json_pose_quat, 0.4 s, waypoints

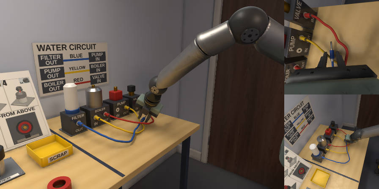R 674 216 33, 52 -20 -83, -83 -35 -43, 28. Camera 105 876 386, 64 -73 -26, -75 -66 0
{"arm": {"position": [0.674, 0.216, 0.033], "rotation": [0.075, -0.773, 0.563, -0.282], "gripper": 0.028}}

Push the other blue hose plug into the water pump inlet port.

{"arm": {"gripper": 0.000}}
